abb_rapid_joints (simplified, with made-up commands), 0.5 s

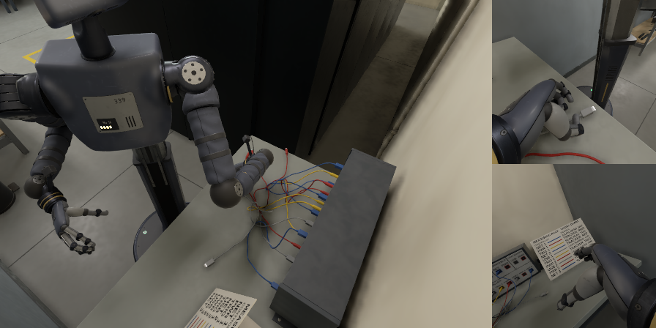R joints -43 8 9 138 74 -43 -2, 315 -116 241, 22 86 -46, 97 -14 20, 96, tips 15 -12 123, 21 106 124, 4 106 125, -13 107 122, -28 104 102. L joints 53 5 141 107 -77 -91 167, 42 312 36, -47 -17 -86, -35 94 0, 15, tips 18 -26 107, 17 -68 108, 7 -44 74, -10 -40 66, -22 -39 59. Torso joints 881. Base. Camera 749 209 979, -62 16 -77, 22 98 3
T_ROB_R: MoveAbsJ [-42.9,7.8,8.5,137.7,73.7,-43.0,-2.0], v10, fine, tool0;
T_ROB_R: g_MoveTo 96.0;
T_ROB_R: Set_thumb [15.0,-12.1,123.0];
T_ROB_R: Set_index [21.1,105.7,124.2];
T_ROB_R: Set_middle [4.0,106.4,125.3];
T_ROB_R: Set_ring [-12.5,106.8,121.6];
T_ROB_R: Set_little [-28.2,104.4,102.2];
T_ROB_L: MoveAbsJ [52.9,5.1,141.2,107.2,-76.9,-90.9,167.1], v10, fine, tool0;
T_ROB_L: g_MoveTo 15.4;
T_ROB_L: Set_thumb [17.5,-25.6,106.5];
T_ROB_L: Set_index [17.4,-68.4,107.9];
T_ROB_L: Set_middle [6.5,-43.7,73.9];
T_ROB_L: Set_ring [-10.1,-39.9,65.6];
T_ROB_L: Set_little [-21.6,-39.1,59.5];
Set_torso [880.7];
Set_base [0.0,0.0,0.0];

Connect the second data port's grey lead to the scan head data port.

T_ROB_R: Set_thumb [14.9,-12.0,123.1];
T_ROB_R: Set_index [21.1,105.6,124.3];
T_ROB_R: Set_middle [3.9,106.3,125.3];
T_ROB_R: Set_ring [-12.6,106.7,121.6];
T_ROB_R: Set_little [-28.2,104.3,102.2];
T_ROB_L: MoveAbsJ [46.7,8.1,146.2,100.9,-73.0,-89.9,168.9], v100, fine, tool0;
T_ROB_L: g_MoveTo 15.5;
T_ROB_L: Set_thumb [17.5,-25.4,106.6];
T_ROB_L: Set_middle [5.7,-43.3,73.4];
T_ROB_L: Set_ring [-10.1,-39.9,65.8];
T_ROB_L: Set_little [-20.8,-39.3,58.6];
Set_base [0.1,0.0,0.0];
